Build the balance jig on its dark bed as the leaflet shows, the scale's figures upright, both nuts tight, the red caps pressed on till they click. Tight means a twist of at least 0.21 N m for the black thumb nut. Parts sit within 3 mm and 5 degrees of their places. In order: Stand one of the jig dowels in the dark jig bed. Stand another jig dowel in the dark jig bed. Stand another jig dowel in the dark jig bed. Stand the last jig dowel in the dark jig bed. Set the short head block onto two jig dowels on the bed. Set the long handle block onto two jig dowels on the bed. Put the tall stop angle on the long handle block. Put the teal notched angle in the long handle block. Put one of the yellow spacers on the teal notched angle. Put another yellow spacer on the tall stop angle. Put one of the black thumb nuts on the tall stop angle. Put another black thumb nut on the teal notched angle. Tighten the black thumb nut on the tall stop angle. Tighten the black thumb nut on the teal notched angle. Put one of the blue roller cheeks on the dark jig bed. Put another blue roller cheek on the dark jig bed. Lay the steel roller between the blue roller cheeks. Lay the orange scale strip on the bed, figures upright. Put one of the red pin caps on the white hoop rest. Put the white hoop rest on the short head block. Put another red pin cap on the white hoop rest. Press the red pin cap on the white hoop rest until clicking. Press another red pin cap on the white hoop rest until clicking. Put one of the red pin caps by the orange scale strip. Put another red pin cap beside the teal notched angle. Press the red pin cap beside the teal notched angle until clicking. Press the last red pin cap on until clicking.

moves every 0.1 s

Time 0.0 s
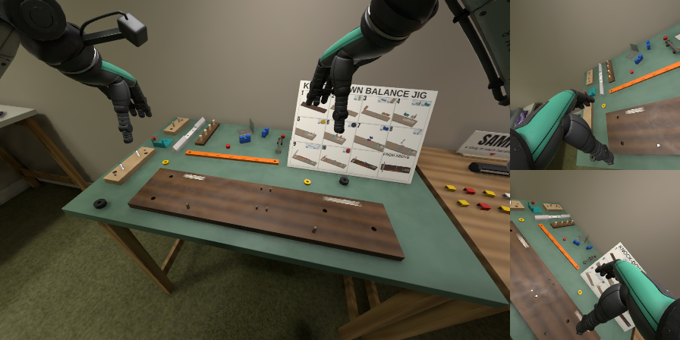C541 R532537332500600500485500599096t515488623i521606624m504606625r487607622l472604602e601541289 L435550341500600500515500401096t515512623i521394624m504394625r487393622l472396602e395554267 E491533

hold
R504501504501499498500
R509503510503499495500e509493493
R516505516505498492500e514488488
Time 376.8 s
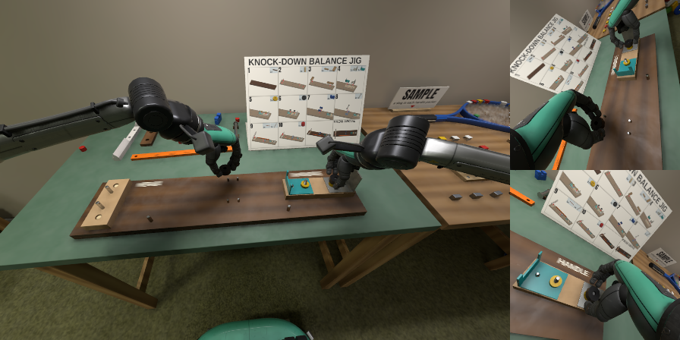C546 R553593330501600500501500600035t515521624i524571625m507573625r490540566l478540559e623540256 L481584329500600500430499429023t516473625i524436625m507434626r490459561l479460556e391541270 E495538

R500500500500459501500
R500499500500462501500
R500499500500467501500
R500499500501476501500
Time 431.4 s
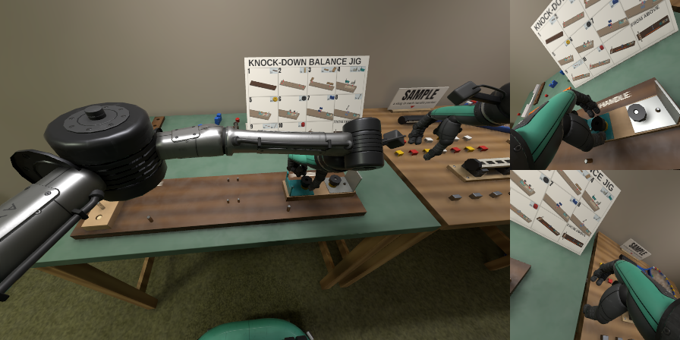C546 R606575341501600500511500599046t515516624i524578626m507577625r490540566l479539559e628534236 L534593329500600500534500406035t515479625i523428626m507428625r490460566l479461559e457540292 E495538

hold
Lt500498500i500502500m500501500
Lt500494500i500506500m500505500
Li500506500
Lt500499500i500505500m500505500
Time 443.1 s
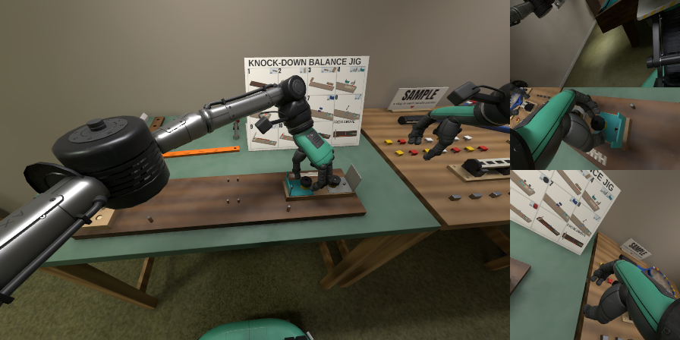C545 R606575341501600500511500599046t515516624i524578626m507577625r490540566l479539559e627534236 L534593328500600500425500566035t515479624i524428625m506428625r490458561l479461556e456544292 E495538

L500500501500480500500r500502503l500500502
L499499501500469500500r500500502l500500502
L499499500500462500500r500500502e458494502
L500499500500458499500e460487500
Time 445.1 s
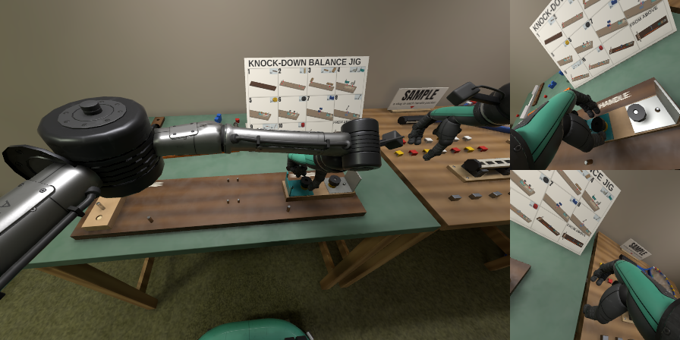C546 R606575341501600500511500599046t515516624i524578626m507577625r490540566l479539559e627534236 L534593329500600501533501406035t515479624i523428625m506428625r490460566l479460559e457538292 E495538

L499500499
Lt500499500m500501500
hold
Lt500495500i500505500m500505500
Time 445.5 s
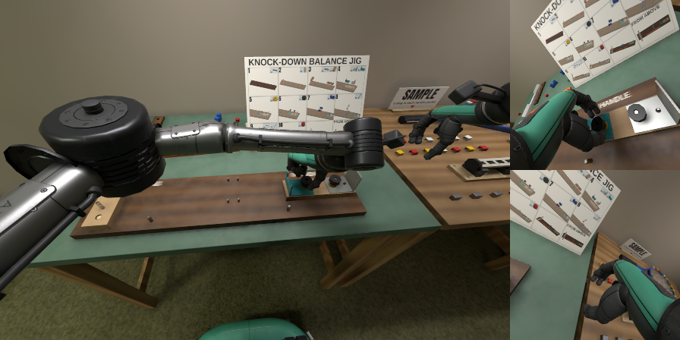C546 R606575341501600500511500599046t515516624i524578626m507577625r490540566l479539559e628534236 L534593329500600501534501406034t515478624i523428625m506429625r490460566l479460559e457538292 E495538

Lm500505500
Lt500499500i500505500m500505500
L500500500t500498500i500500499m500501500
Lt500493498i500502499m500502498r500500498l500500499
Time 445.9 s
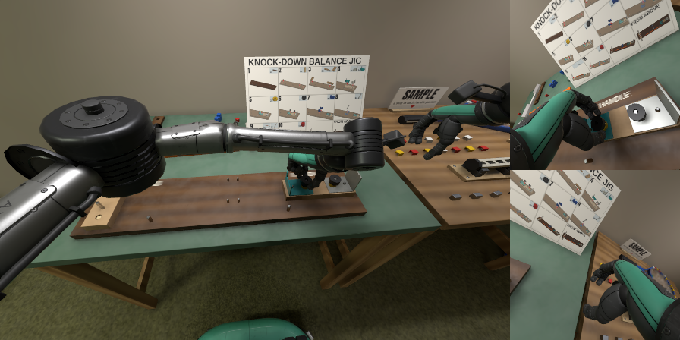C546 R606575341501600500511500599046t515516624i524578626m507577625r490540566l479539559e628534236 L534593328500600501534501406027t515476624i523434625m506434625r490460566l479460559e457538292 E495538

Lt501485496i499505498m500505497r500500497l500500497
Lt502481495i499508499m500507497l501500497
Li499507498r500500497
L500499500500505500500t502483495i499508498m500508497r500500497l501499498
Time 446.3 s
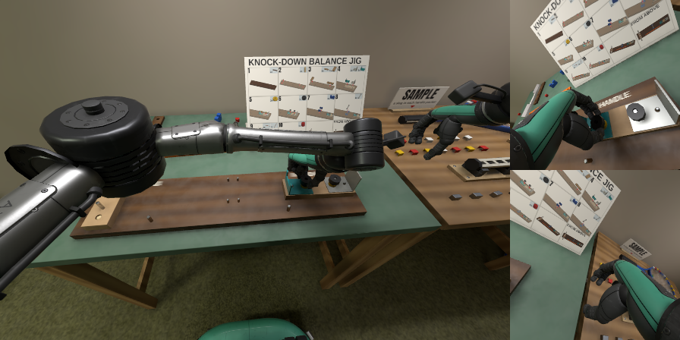C546 R606575341501600500511500599046t515516624i524578626m507577625r490540566l479539559e628534236 L534593328500600501533501406022t515472624i523434625m506435624r490460563l479460556e457538292 E495538

L500500500500514500500t502483495i499509497m500509497l500500498e486505502
L500500500500523500500i499509498r500500497l500500498e478509502
L500500500500529500500l500500498
L500500499500533500500
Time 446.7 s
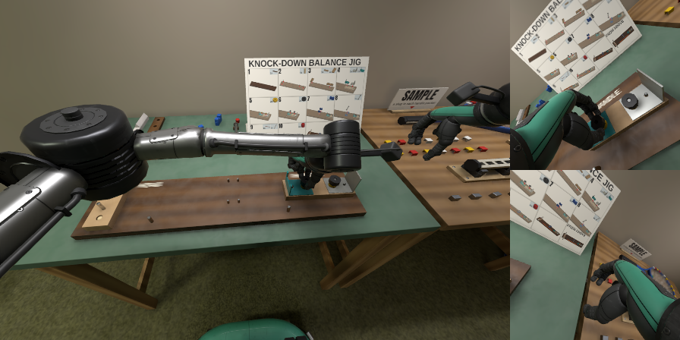C545 R606575341501600500511500599046t515516624i524578626m507577625r490540566l479539559e628534236 L534593329499600501498501400022t516472624i523434625m506436624r490460559l479460554e450541293 E495538

L500500499500535500500r500499497l500499498
L501500499499535500500
L501500499499534499500e474500499
L500500499500534499500r500499499l500499499
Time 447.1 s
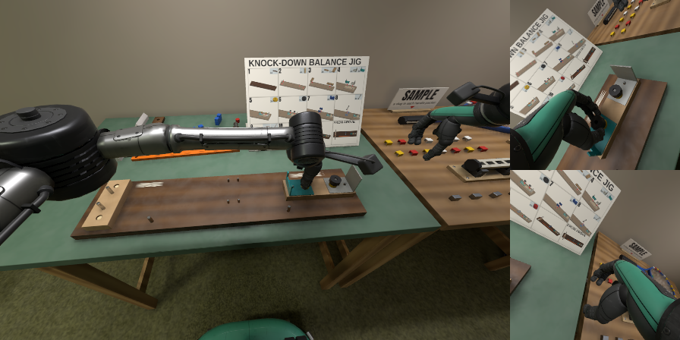C546 R606575341501600500511500599046t515516624i524578626m507577625r490540566l479539559e628534236 L534593328500600500450500414022t516472624i523434625m506436624r490459557l479459552e438541293 E495538

L500500499500535500500
L500500500500535500500
L500500500500534500500t500483495m500507498r500499499l500500499
L500500500500534500500
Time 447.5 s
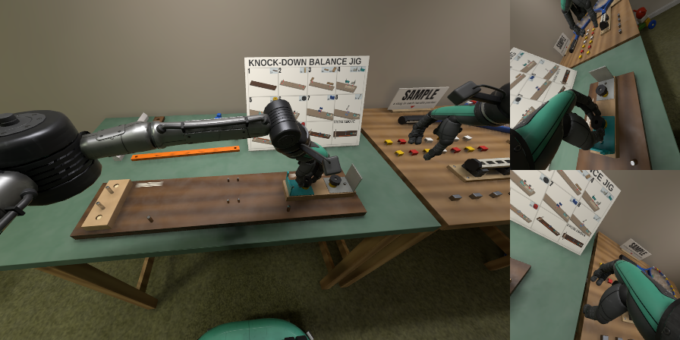C546 R606575341501600500511500599046t515516624i524578626m507577625r490540566l479539559e628534236 L534593328500600501418500443022t516472624i523435625m506436624r490458557l478458551e432542292 E495538

L500500500500535500500
L500500500500535500500
L500500500500535500500t501484496i499508498
L500500499500535500500t501485496m499506498r499499500e518505501
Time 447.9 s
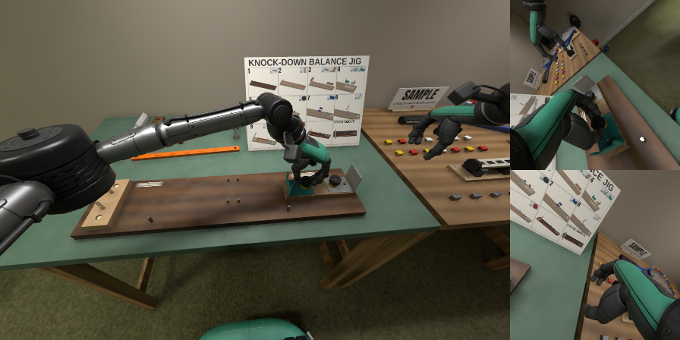C546 R606575341501600500511500599046t515516624i524578626m507577625r490540566l479539559e628534236 L534593328500600500400500490022t515472624i523435625m507436625r490458556l478458551e434547292 E495538

L500500499500535500500e523501502
L500500500500535500500t500486496i499507498e528501502
L500500500500535500500m500505498e533498501
L500500499500533500500t500487496e534489500
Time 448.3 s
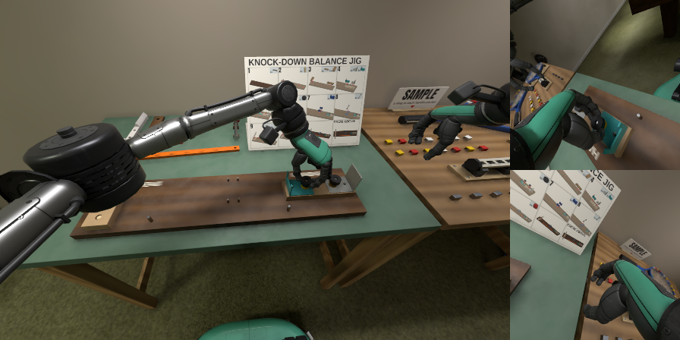C546 R606575341501600500511500599046t515516624i524578626m507577625r490540566l479539559e628534236 L534593328500600500408500540022t515472624i523435625m506436625r490457556l478458551e445547292 E495538

L500500499500529500500e534488499
L499500499501521500500
L499499500501510501500t500487497m500504499
L499499500500503501500t500484496i499508498m500506498
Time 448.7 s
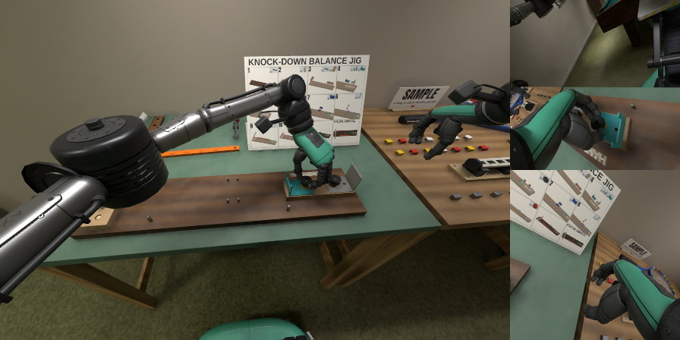C546 R606575341501600500511500599046t515516624i524578626m507577625r490540566l479539559e627534235 L534593328500600500425500566022t515473624i523435625m506436625r490457556l478458551e455544292 E495538

Lt500489498i499505499m500504499
hold
Lt500491498m500503499
Lt500495499i500503499m500502499
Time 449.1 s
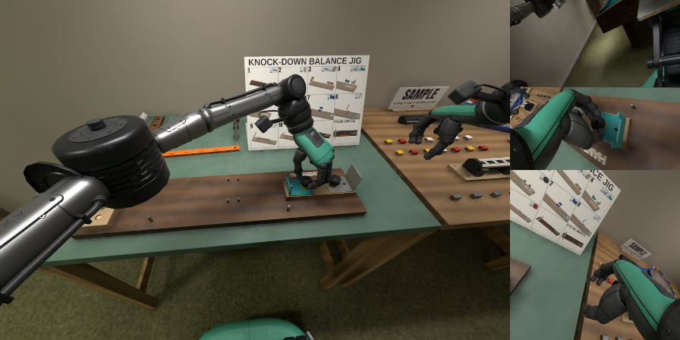C546 R606575341501600500511500599046t515516624i524578626m507577625r490540566l479539559e627534235 L533593328500600500425500566023t515473624i523434625m506435625r490457556l478458551e456544292 E495538

Lt500499500i500501500m500501500
Lt500501500i500499500m500499500
Lt500501500i500498500m500498500
Lt500502500i500498500m500498500
Lt500502500i500497500m500497500
Lt500504500i500496500m500495500r500501502l500501501
Lr500502506l501502506
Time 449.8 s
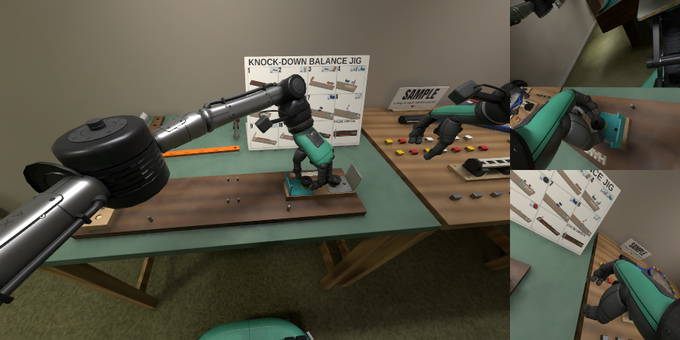C546 R606575341501600500511500599046t515516624i524578626m507577625r490540566l479539559e628534235 L533593328500600500425500566030t515476624i523430625m506431625r490457556l478459551e456543292 E495538

Lr500501504l500501504
Li500499500m501498500r500502506l501501503
L500500500500495500500r500501505l501501503
L500500500500483500500r501502503
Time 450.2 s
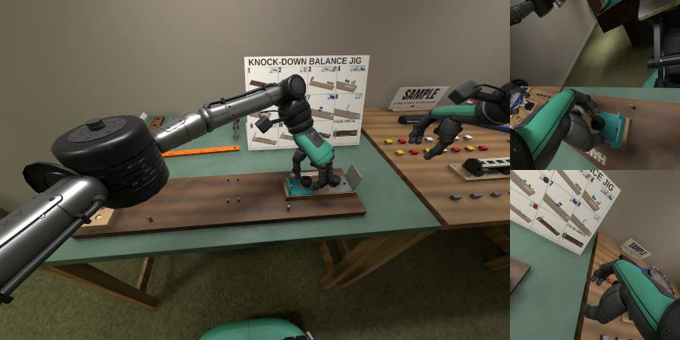C546 R606575341501600500511500599046t515516624i524578626m507577625r490540566l479539559e627534235 L534593328500600500423500564035t515478624i524428625m506428625r490460563l479461556e455544292 E495538

L500500500501471500500r500500502
L500499500501463500500r500500501l500500502e458496502
L500499500500459499500e460489500
L500499500500457499500r500500501e466483499
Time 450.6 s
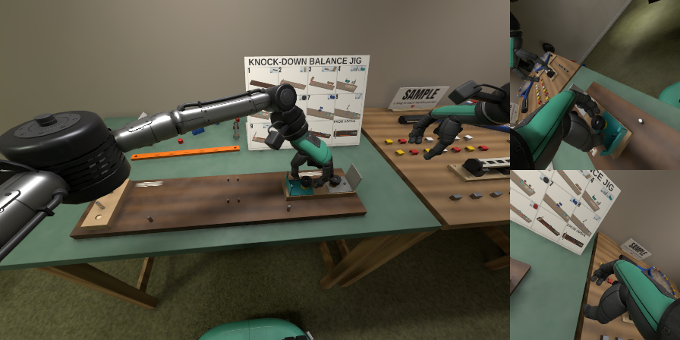C546 R606575341501600500511500599046t515516624i524578626m507577625r490540566l479539559e628534235 L534593328499600500402499520036t515479624i523428625m507427625r490460566l479461559e440542293 E495538

L500499500500457499500e474476498
L500499500500458499500e484470498
L500499500500459499500e493474498
L500500499500459499500e500485499
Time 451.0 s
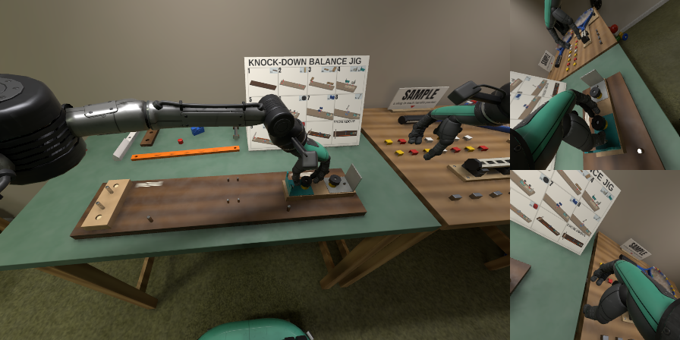C546 R606575341501600500511500599046t515516624i524578626m507577625r490540566l479539559e628534236 L534593328500600500408500460036t515479624i523428625m507427625r490460566l479461559e432532292 E495538

L501499500500459500500
L501500500500458500500
L501500501500457500500
L500500501500456500500
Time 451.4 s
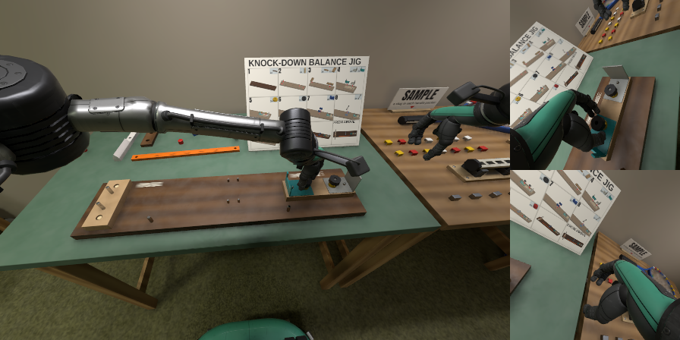C545 R606575341501600500511500599046t515516624i524578626m507577625r490540566l479539559e628534236 L534593328500600500447500415036t515479624i523428625m507427625r490460566l479461559e438528292 E495538

L500499501500456500500e533496501
L500499500500457501500e535510501
L500499499500458501500e533530500
L500500499500462501500e531535498
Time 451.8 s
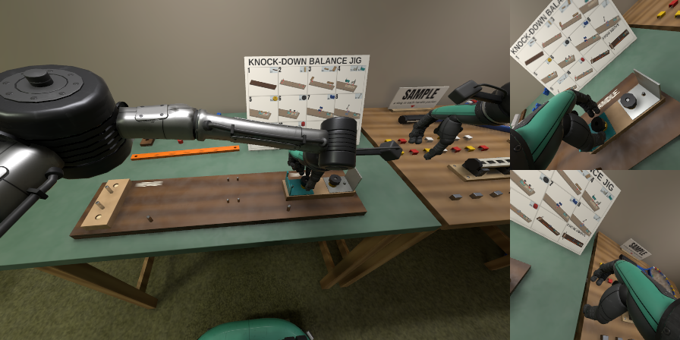C546 R606575341501600500511500599046t515516624i524578626m507577625r490540566l479539559e627534235 L534593329501600501507500400036t515479624i523428625m507427625r490460566l479461559e450533293 E495538

L499501499500470501500e527523497
L499501499499484501500
hold
hold
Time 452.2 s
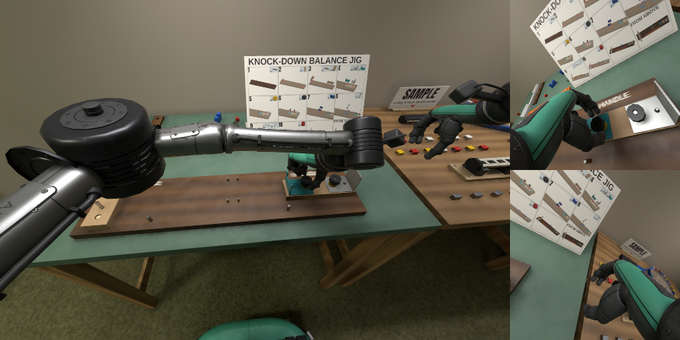C546 R606574341501600500511500599046t515516624i524578626m507577625r490540566l479539559e627534235 L534592328501600500533500406036t515479624i523428625m507427625r490460566l479461559e457538292 E495538

Lt500498500
Lt501494499i500502500m500502500r500500499l500500499
Lt500497500i500503500m500503500r501500500l500500501
Lt500495500i500504500m500505500r500500501
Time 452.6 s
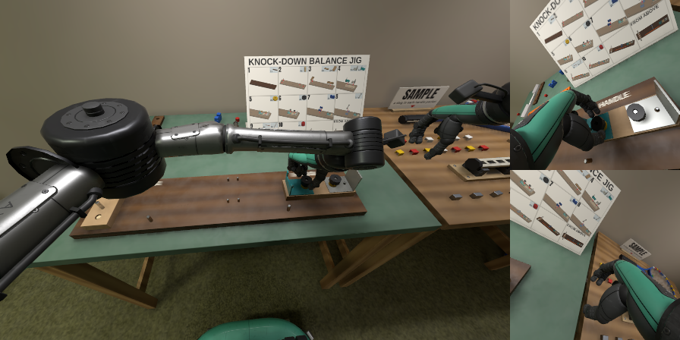C546 R606574341501600500511500599046t515516624i524578626m507577625r490540566l479539559e627534235 L534593328500600500533500406031t515476624i523430625m507429625r490460566l479461559e457539292 E495538

Lt500501500i500504500m500505500r500500501l500500501
Li500504500m500505500
Lt500496499i500501500m500501500r500500499l500500499
Lt501487498i500504499m500503499r500500497l501499498
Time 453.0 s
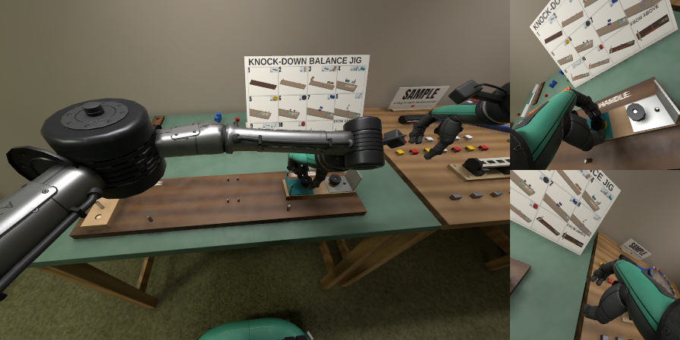C546 R606574341501600500511500599046t515516624i524578626m507577625r490540566l479539559e628534235 L534593328500600500533500406027t515476624i523434625m507434625r490460567l478461560e457539292 E495538

Lt502480495i499507498m499506497l501500497
Lt502480495i499508498m499508497r500500497l501499497
L500500500500503500500t502481494i499509497m499509496r500500497
L500500500500511500500m500509497r500500497l500500498
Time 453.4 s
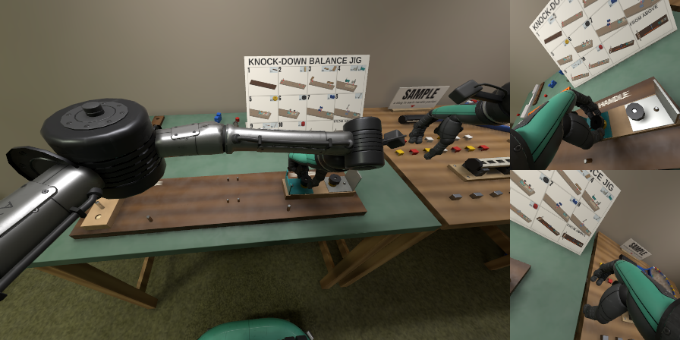C546 R606574341501600500511500599046t515516624i524578626m507577625r490540566l479539559e627534235 L534593328500600500532500405022t515472624i524434625m506434625r490460563l479460556e457539292 E495538

L499500500500521500500t501483495r500500497l500500498e480506502
L500500500500529500500i499509498r500500497l500500498e473510502
L500500500500533500500m500508497l500499498e470506502
L500500500500534500500t501484495i499508498m500507497r500499497l500499498e470501501
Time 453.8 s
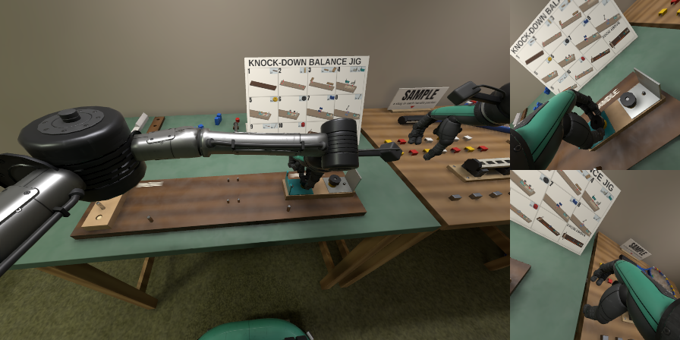C546 R606575341501600500511500599046t515516624i524578626m507577625r490540566l479539559e628534236 L534593328500600500494500400022t515472624i524434625m506435625r490460559l479460554e447541293 E495538

L500500500500534500500t500485496m500507498l500499498e471500500
L500500499500535499500t500486496i499507498m500506498l500499498e473501498
L500500499500535499500r500499499e476502498
L500500499500534500500t501487497l500499499
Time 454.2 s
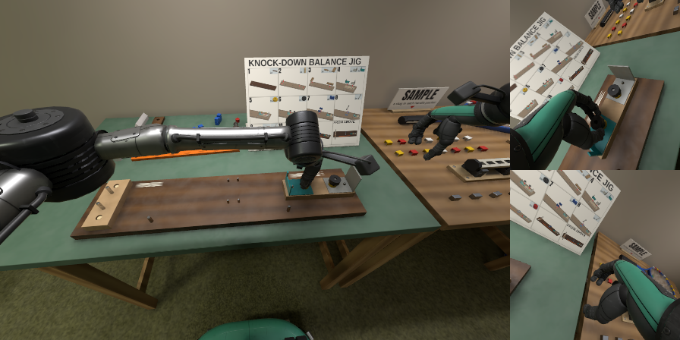C545 R606575341501600500511500599046t515516624i524578626m507577625r490540566l479539559e628534236 L534593328500600500446500416022t515472624i524435625m506434625r490459557l478459552e436541292 E495538

L500500500500534500500r499499499
L500500500500535500500i499506499r499499499
L500500499500535499500m500505498
L500500499500534500500t501487497r500499499
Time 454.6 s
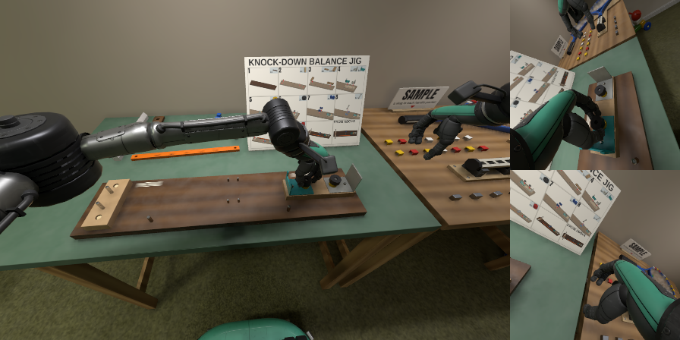C546 R606575341501600500511500599046t515516624i524578626m507577625r490540566l479539559e628534235 L534593328500600501412500452023t515472624i524435625m506434625r490458556l478458551e431543292 E495538

L500500500500535500500t500488497
L500500500500535500500t500489497i499505498
L500500499500535500500t500490498m500504499e517506501
L500500499500535500500e522502502
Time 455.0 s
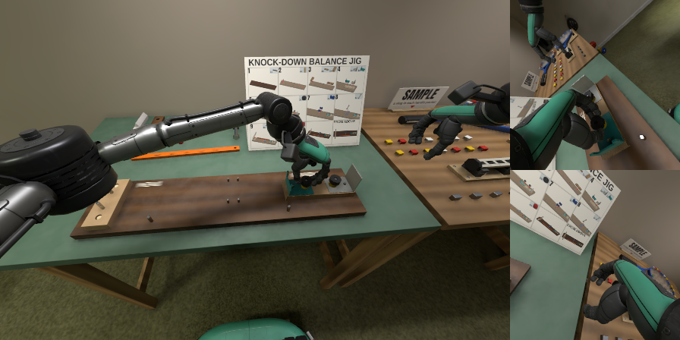C546 R606575341501600500511500599046t515516624i524578626m507577625r490540566l479539559e628534235 L534593328500600500400500500023t515472624i524434625m507434625r490457556l478458551e436547292 E495538

L500500499500535500500t501489497i499505499e527502502
L500500499500535500500t501488497e532499501
L500500499500534500500e535490501
L500500500500530500500e534487499
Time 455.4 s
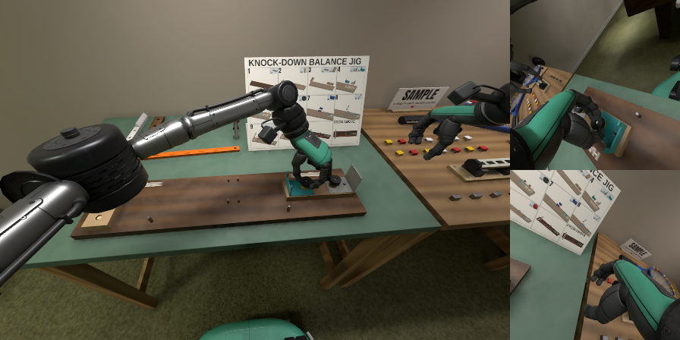C546 R606575341501600500511500599046t515516624i524578626m507577625r490540566l479539559e628534235 L534593328500600500413500549023t515472624i523434625m507434625r490457556l478458551e448546292 E495538

L500500500500523500500t500489497
L500500500500513500500
hold
Lt499490498
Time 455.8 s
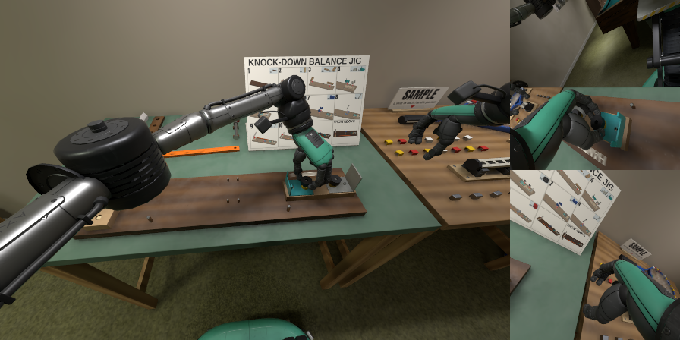C546 R606575341501600500511500599046t515516624i524578626m507577625r490540566l479539559e627534236 L533593328501600500425501567023t516472624i523434625m507435625r490457556l478458551e456544292 E495538

Lt499492498i500504499m500502499
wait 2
Li499504499
Lm500503499
Lt500491498
hold
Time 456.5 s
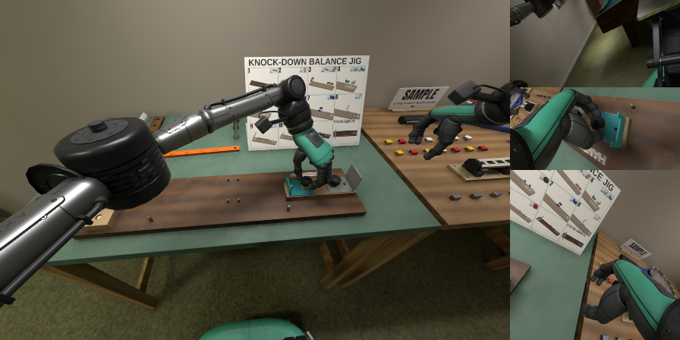C546 R606575341501600500511500599046t515516624i524578626m507577625r490540566l479539559e628534236 L534593328500600500425500566024t515473624i524434625m507434625r490457556l478458551e456544292 E495538

hold
Lt500494498i500503499m500502499
Lt500499500i500501500m500501500
Lt500501500i500499500m500499500
L500500500t500502500i500498500m500498500
Lt500502500i500498500m500497500
Lt500502500i500497500m500497500
L500500500t500504500i500496500m500496500r500500501l500500501
Lr500500503l501502503
Lr500501504l501503504
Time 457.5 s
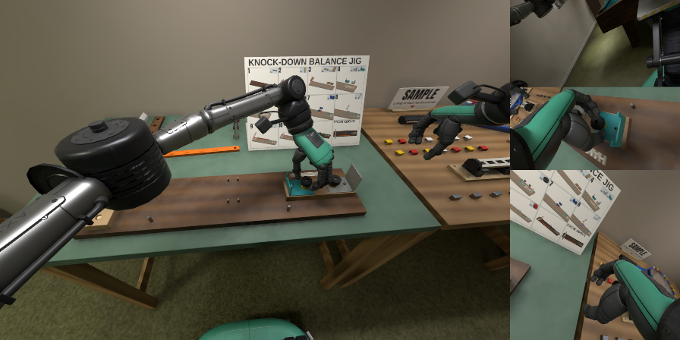C546 R606575341501600500511500599046t515516624i524578626m507577625r490540566l479539559e628534236 L534593328500600500425500566032t515477624i524429625m507429625r490457556l478458551e456544292 E495538

Lr500502507l500501503
L500500500501496500500r500501504l500501502
L500500500501485500500r500499504l500500502
L500499500500474500500r500500502
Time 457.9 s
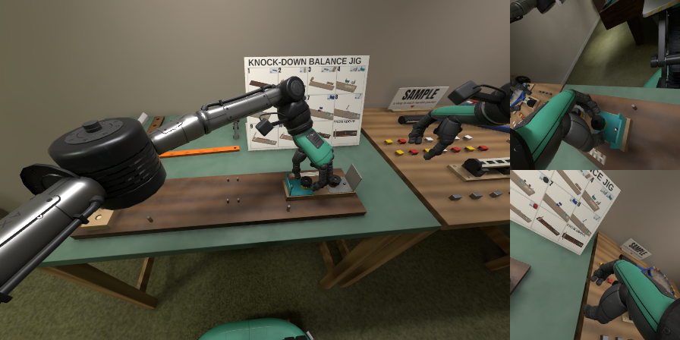C546 R606575341501600500511500599046t515516624i524578626m507577625r490540566l479539559e627534236 L534593328500600501419500559035t515479624i524428625m507428625r490459563l478461556e452545292 E495538

L499499500500465500500r500500502l500500502e460497502
L499500500500459500500e460490501
L500499500500457499500r500501501l500500502e464484499
L501499499500457499500r500501501e473479499
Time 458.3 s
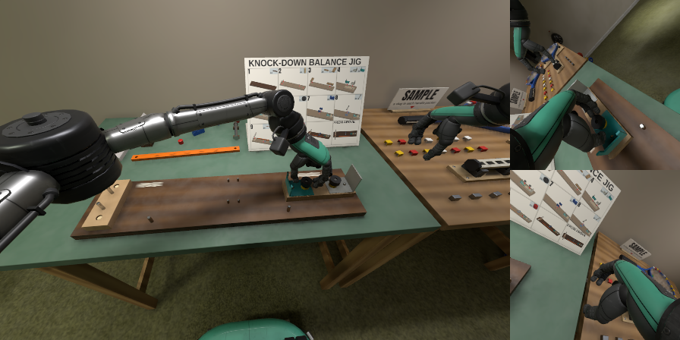C545 R606575341501600500511500599046t515516624i524578626m507577625r490540566l479539559e628534236 L534594328499600500400499507035t515479624i524428625m507428625r490459565l478461558e437541293 E495538

L501499500500458499500e482472499
L500500500500459499500r500500501l501500501e491473499
L500499500500459500500e498483499
L500499500500457500500e506489500
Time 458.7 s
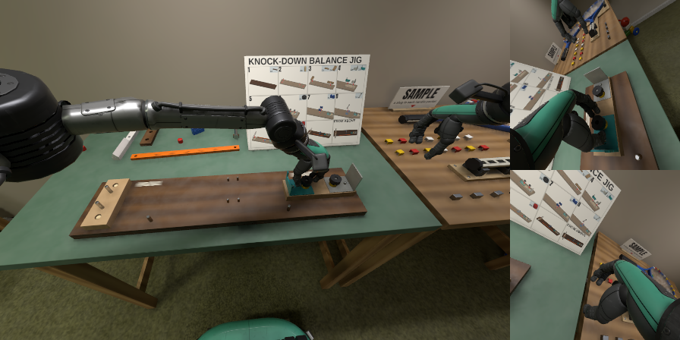C546 R606574341501600500511500599046t515516624i524578626m507577625r490540566l479539559e628534235 L534593328500600501410500456035t515479624i524428625m507428625r490460566l479461559e432531292 E495538

L501500500500456499500e514491501
L501499500500456500500e521492501
L500500500500457500500e527494501
L500500500500457500500
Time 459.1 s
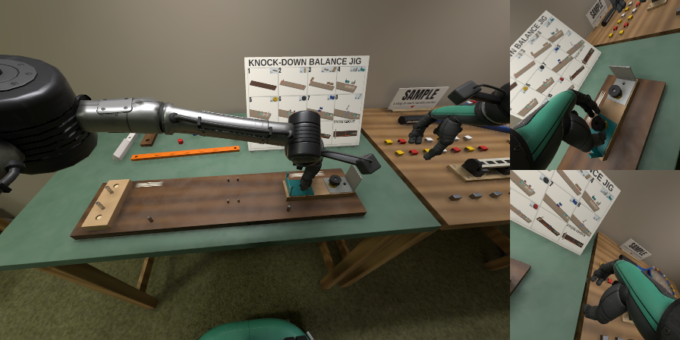C545 R606575341501600500511500599046t515516624i524578626m507577625r490540566l479539559e628534236 L534593328501600500460500408035t515479624i524428625m507428625r490460566l479461559e440528293 E495538

L500500501500456501500e534513501
L500499500500457501500e534530500
L499501499500462501500e531536498
L499501499500470501500e527524496
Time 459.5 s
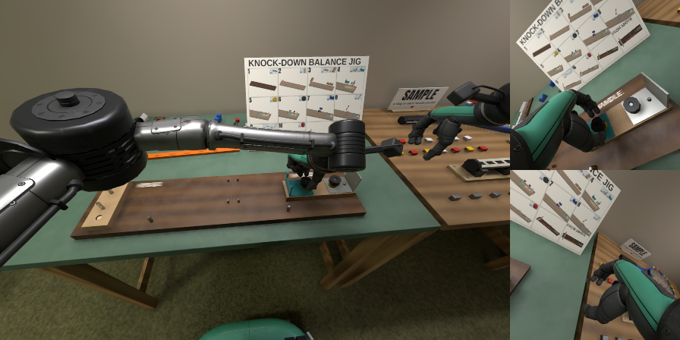C545 R606575341501600500511500599046t515516624i524578626m507577625r490540566l479539559e627534236 L534593329501600501518501402035t515479624i524428625m507428625r490460566l479461559e453538293 E495538

L499501499499482501500
hold
hold
Lt500499500
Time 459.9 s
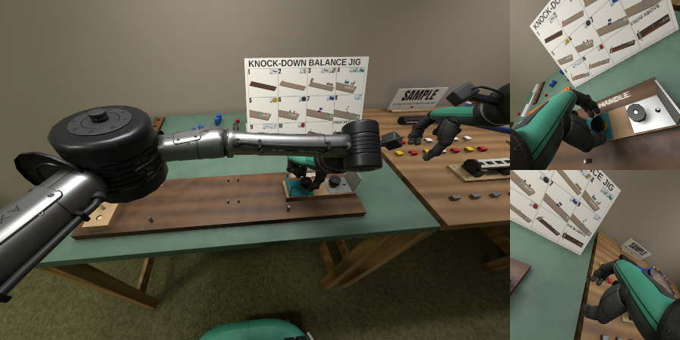C545 R606575341501600500511500599046t515516624i524578626m507577625r490540566l479539559e628534236 L534594329500600500534500406035t515479624i524428625m507428625r490460566l479461559e457540292 E495538

Lt500494500i500502500m500502500r500500499l500500499
Lt500497500r500501500l500500501
L500500500t500501500i500504500m500504500r500501500
L500500500t500502500i500504500m500504500r500500501l500500501
